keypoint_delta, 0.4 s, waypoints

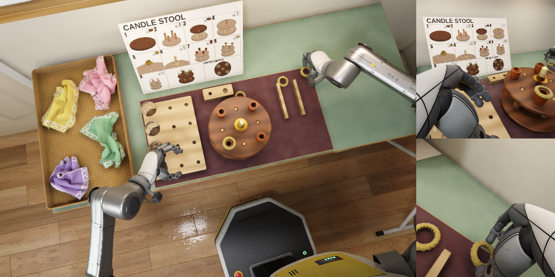R 401 1046 465, 0 100 0, -21 0 98, 23, tips 15 24 122, 17 77 123, 7 48 69, -11 45 62. L -94 895 82, 61 79 6, 10 0 -99, 55, tips 13 -15 134, 26 -86 135, 7 -86 136, -11 -43 71. Base. Camera 1087, 0 98 18, 100 0 0

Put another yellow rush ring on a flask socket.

R491493486497501514503500485t500504499i501496499m500500500r500499501 L500500500499500504500500495t499500500i500501500m500500500r500499500 B500500500
